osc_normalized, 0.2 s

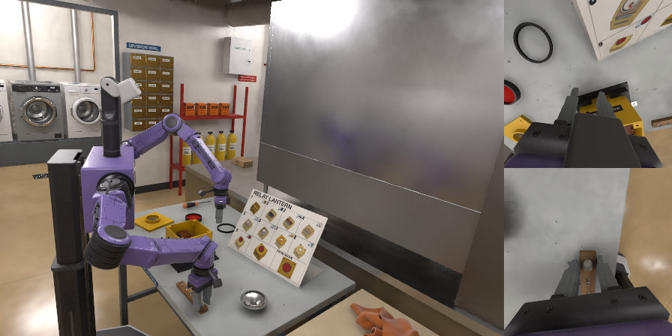R 347 -390 29, 0 1 -100, -86 -51 0, 34. L 501 40 137, -1 0 -100, -16 -99 0, 36. Base. Camera 148 -1345 809, 33 90 -28, 95 -32 8

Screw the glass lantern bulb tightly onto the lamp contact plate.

[0.000, 0.000, 0.000, 0.000, 0.000, 0.000, 0.28, 0.166, 0.229, -0.154, 0.000, 0.000, 0.000, 0.23, 0.000, 0.000, 0.000]
